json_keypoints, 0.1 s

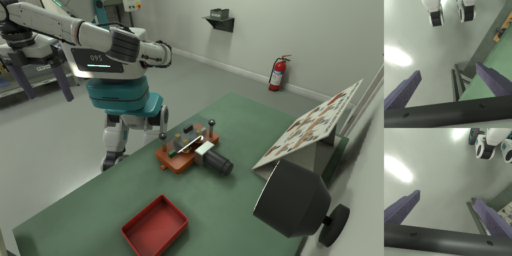R 356 -408 223, 0 0 -100, 0 100 0, 128. L 365 -67 247, 0 0 -100, 0 100 0, 128. Base. Camera 873 484 575, -76 -10 -64, -13 99 -1
{"right": {"points": [355.6, -408.0, 342.8, 356.0, -482.1, 222.8, 356.1, -334.1, 222.7]}, "left": {"points": [364.4, -66.6, 366.7, 364.9, 7.4, 246.7, 364.9, -140.6, 246.7]}, "base": [0.0, 0.0, 0.000]}

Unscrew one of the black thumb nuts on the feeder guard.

{"right": {"points": [357.0, -408.6, 342.4, 356.9, -482.6, 222.4, 357.1, -334.6, 222.4]}, "left": {"points": [366.4, -66.7, 365.9, 366.4, 7.3, 245.9, 366.5, -140.7, 245.9]}, "base": [46.6, 0.0, 0.000]}
